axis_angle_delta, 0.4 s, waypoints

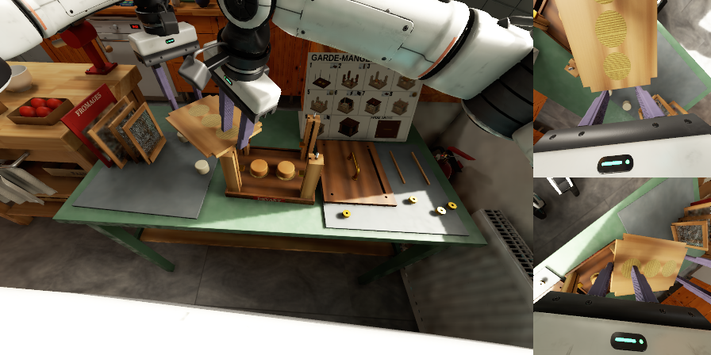R 471 111 260, 21 23 -95, 62 72 31, 44. L 607 271 242, 0 0 -100, -76 65 0, 61. Base. Head 6 53. Camera 141 7 546, 61 6 -79, 10 -99 0

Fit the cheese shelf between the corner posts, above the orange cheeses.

right position: 0.7 0.6 0.2; rotation: 0.92 -0.37 0.09 1.8; gripper: 4.2
left position: -0.1 -0.9 -0.1; rotation: -0.83 0.56 0.07 1.5
base: 7.9 0.0 -0.1
head: -0.1 0.0
